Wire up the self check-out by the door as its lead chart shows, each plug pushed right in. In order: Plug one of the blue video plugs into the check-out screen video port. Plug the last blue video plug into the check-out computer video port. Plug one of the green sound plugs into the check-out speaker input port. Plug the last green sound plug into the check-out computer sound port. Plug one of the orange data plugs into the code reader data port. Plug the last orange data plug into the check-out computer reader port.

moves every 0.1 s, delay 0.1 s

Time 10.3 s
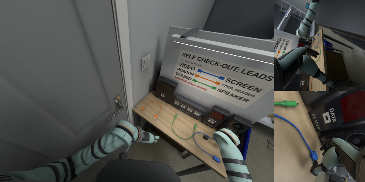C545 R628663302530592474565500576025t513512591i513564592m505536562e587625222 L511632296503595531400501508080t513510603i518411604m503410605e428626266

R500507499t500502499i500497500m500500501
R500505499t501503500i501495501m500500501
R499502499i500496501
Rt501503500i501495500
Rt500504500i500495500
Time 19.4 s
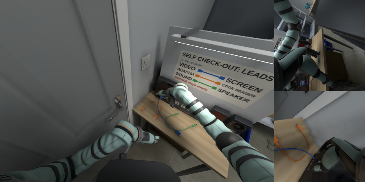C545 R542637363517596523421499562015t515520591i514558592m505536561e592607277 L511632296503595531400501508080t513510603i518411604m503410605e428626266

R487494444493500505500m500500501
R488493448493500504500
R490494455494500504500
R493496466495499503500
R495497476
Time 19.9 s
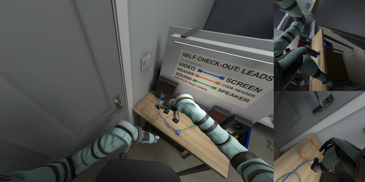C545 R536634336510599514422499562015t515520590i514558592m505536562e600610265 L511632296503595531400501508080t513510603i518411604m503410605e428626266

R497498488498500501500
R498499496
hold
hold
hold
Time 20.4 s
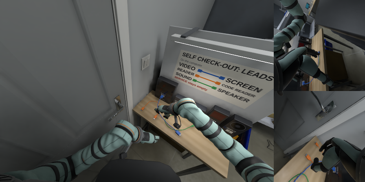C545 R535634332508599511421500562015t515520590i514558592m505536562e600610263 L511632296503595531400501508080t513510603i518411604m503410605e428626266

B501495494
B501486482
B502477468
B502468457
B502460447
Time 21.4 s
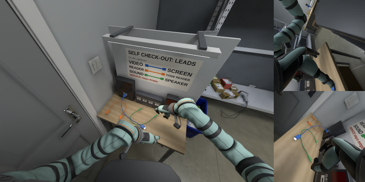C545 R535634331508599511421500562015t515520590i514558592m505536562e600610263 L511632295503595531400501508080t513510603i518411604m503410605e428626265

B502449431
B502453437
B502459445
B502466455
B501475467
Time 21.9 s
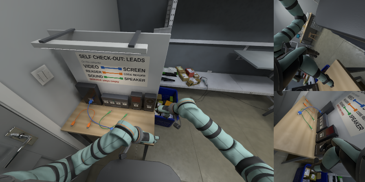C545 R534634332508599511421499562015t515520590i514558592m505536562e598610263 L510632296503595531400501508080t513510603i518411604m503410605e426626265

B501484479
B501494491
hold
hold
hold
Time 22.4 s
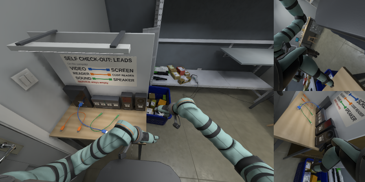C545 R535634332508599511421500562015t515520590i514558592m505536562e600611264 L510632296504595531400501508080t513510603i518411604m503410605e428626266

hold
hold
hold
hold
hold
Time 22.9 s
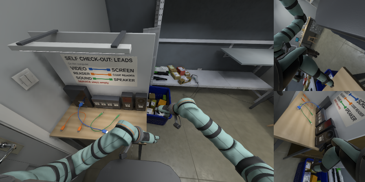C545 R535634332508599511421500562015t515520590i514558592m505536562e600610263 L510632296503595531400501508080t513510603i518411604m503410605e428626266

hold
Li499500500m500506500
Li498500500m500528495
Li496500500m501547477
Li496500500m502543464
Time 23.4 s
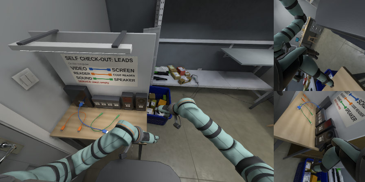C545 R535634332508599511421500562015t515520590i514558592m505536562e600610263 L511632296503595531400501508073t513510603i516411604m502439599e428626266

Lm503524467
Lm502508481
hold
Lm500501495
L499499499500501500500t500498501i500503501m500500496
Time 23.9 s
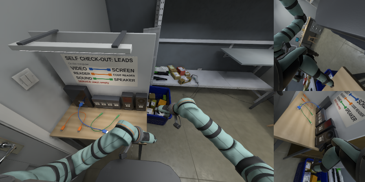C545 R535634332508599511421500562015t515520590i514558592m505536562e600610263 L511632296503595531400501508060t513511603i513412604m505464565e428626266

L493500501500505500500t500492501i500508499
L485501504500511499500t500490498i500512493
L476502507501519499500t500488494i500512489
L468502510501525499500i500510488e461483515
L461503512500530499500i500510492e458478515
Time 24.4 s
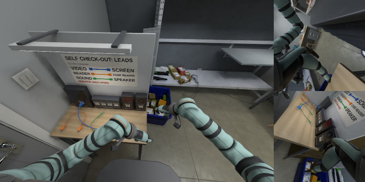C545 R535634332508599511421500562015t515520590i514558592m505536562e600610263 L501633299513595529406502535034t516493603i513429595m505463563e415621271

L456504514501534499500t496502492i500509496e459473516
L455504516501536498500t499504490i500502499e465472516
L456504517500537498500t499501488i500503500e474473518
L456505517500537499500t500494492e481474520
L456505517501536499500t500494497i500501500
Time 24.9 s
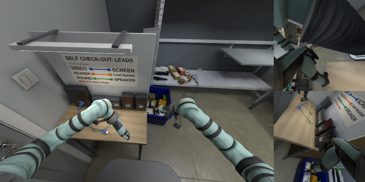C545 R535634332508599511421500562015t515520590i514558592m505536562e600610263 L478636308532593515450503586028t513491593i514437591m505463563e398607280

L456505516501536499500t500496500i501506498m500500499
L457504515501537499500t500503500i500501500m499500500
L458504514501537499500t500499498i500499500
L461506514501535500500
L467510512501529500500
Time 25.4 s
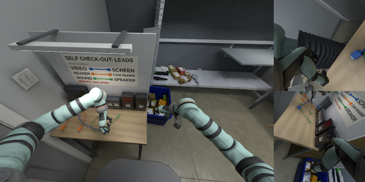C545 R535634332508599511421500562015t515520590i514558592m505536562e601610263 L455639316539592492516502599024t513488591i514438591m505463562e394593290

L474515508500522500500t501496499m501500500e502486512
L480525505500513501500t501493499i501507499m501500499e503496506
L485533503t500498500i500500501m501500500e506511497
L490530501501501501500t500498500i500502500
L495520499t500501500i500497500
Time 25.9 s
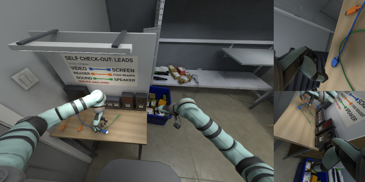C545 R535634332508599511421500562015t515520590i514558592m505536562e601610263 L445653319537592484536502593019t514483590i514440591m506463562e396594292

L498510498i500498500
hold
hold
hold
L500506498501498500500
L499514496501497500500
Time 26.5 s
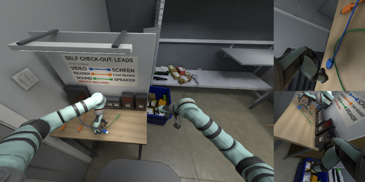C545 R535634332508599511421500562015t515520590i514558592m505536562e600610263 L444657318536592485536501593020t514483590i514438591m506463562e397597290

L499516496
L500516497500499500500t500498500i500503500
L500513498t500495500i500505500
L500508499
L500504499i500505500
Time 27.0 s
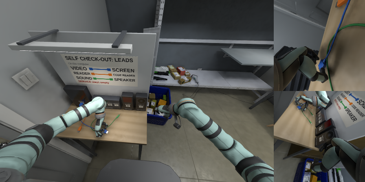C545 R535634332508599511421500562015t515520590i514558592m505536562e601610263 L444666317537592486533501594016t514481590i514441591m506463562e400602288

Li501505500
Lt501498500i501505500
Lt501498500i501505500
Lt500499500i500501500
Lt500494498i501506497m500500499
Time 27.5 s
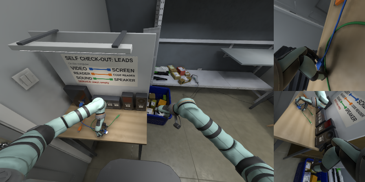C545 R535634332508599511421500562015t515520590i514558592m505536562e600610263 L444666318537592486533501594010t514478591i515447592m506463562e400602288

Lt501487494i502512493m500500497
Lt502485493i503514492
Lt501490496i502510495m500500497
Lt500494498i501507497m500500497
Lt500494497
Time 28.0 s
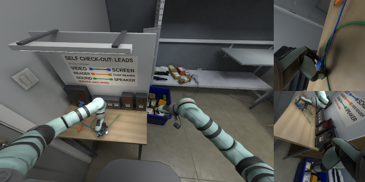C545 R535634332508599511421500562015t515520590i514558592m505536562e600610263 L444666317537592486533501594009t515476590i515447591m506463558e400602288

Lm500500497
hold
L499495500
L498486502m500500498
L496482504500495500500
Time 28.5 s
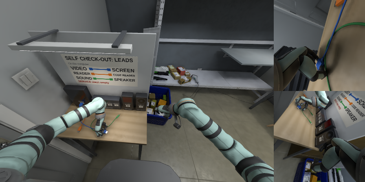C545 R535634332508599511421500562015t515520590i514558592m505536562e600610263 L443664318537592486533501594008t515476590i515447592m506463555e399600288

L493485507500486500500
L489489511500478500500m500499498
L486490516500471500500
L484489519500467500500
L482488519501465500500t500493497i502509496e486498485
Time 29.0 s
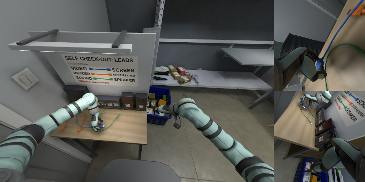C545 R535634332508599511421500562015t515520590i514558592m505536562e601610263 L437658326538592503489501599009t515476590i515447592m506462553e391596285

L482488519501465500500t500491496i502511494e487500484
L484489519500466500500t500489495i502512493
L485490519500466500500t501488494i503514492
L486491520501465500500t501486493i503515491
L487494521501465500500t502484492i503517490
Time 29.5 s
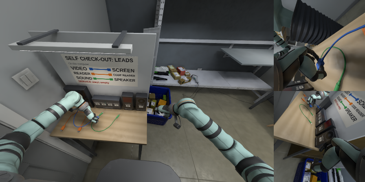C545 R535634332508599511421500562015t515520590i514558592m505536562e601610263 L427653339527592527429501570008t514476590i519448592m506462552e385596276

L488496521501466500500
L490497521501467500500t503482491i501519489
L492497520501469500500
L494498519501474500500
L497499516501482500500
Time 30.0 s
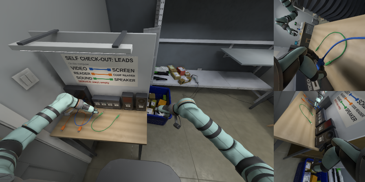C545 R535634332508599511421500562015t515520590i514558592m505536562e601610263 L421652351508592537402501518008t515476591i515448592m506462552e383597271

L499500514501490500500
L501501515i503517489
L502501512t501487493i502514492
L502499505i502513493
Lt501491496i500510495
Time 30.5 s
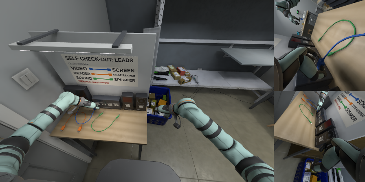C545 R535634332508599511421500562015t515520590i514558592m505536562e601610263 L420653358504592538400501509008t514476591i519448592m506462552e386598275

L500498499
Li500510495
hold
hold
hold
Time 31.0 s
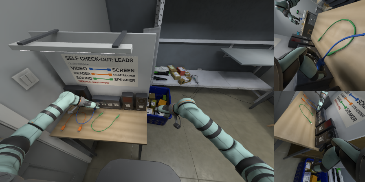C545 R535634332508599511421500562015t515520590i514558592m505536562e601610263 L420653358504592539400501509009t514476591i515448592m506462552e386598275

L502498499
hold
hold
hold
L502499503499500500500
L503499506
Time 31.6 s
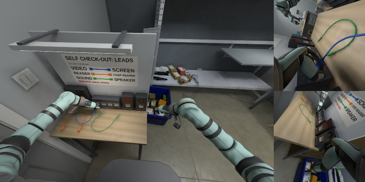C545 R535634332508599511421500562015t515520590i514558592m505536562e601610263 L421653359504592539400501509009t515476591i515448592m506462552e387598276

L502499505
L501498504
L500499503
L500499502
L500498503
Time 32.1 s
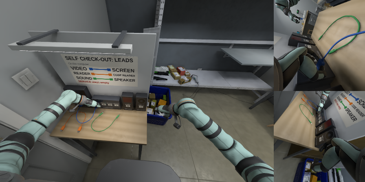C545 R535634332508599511421500562015t515520590i514558592m505536562e601610263 L421653361504593538400501509009t515476591i515448592m506462552e388598279

L501498505
Lt501489495i502512493
L500499502t500487494i502513492
Lt500485493i502515491
Lt500483492i502516490
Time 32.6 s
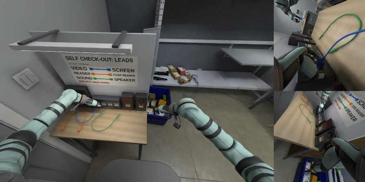C545 R535634332508599511421500562015t515520590i514558592m505536562e600610264 L421653363504592538400501509009t516476591i516448592m506462552e389598281

Lt500482490i502518488
L500498503t501481490i503519488
L500498505499502500500
L500499506
L500499508
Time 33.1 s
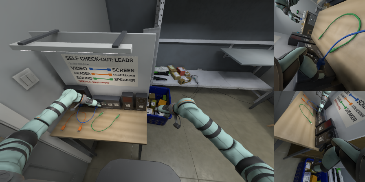C545 R535634332508599511421500562015t515520590i514558592m505536562e600611264 L421653364505593537401501511009t517476591i516448592m506462552e390598283

L500499509501500500500
L500498509503500500500
L499498508
hold
L500499505501499500500
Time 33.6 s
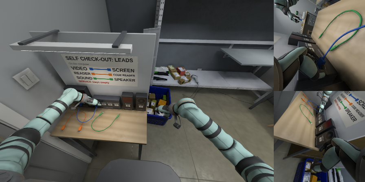C545 R535634332508599511421500562015t515520590i514558592m505536562e600611264 L421653366505592539401500512009t518476591i515448592m506462552e391598284

hold
hold
Lt499482491i503518489
L500499503t499491496i501509495
L500499500t499500500i500501500
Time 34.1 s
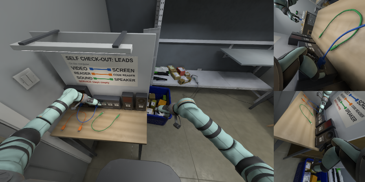C545 R535634332508599511421500562015t515520590i514558592m505536562e600610264 L421653366505591540401500511009t519476591i515448592m506462552e391598283

Lt500501500i500499500
Lt500502500i500498500
L500499500t500503500i500498500
L500497499t500504500i500497500
L500489496t499504500i499496500
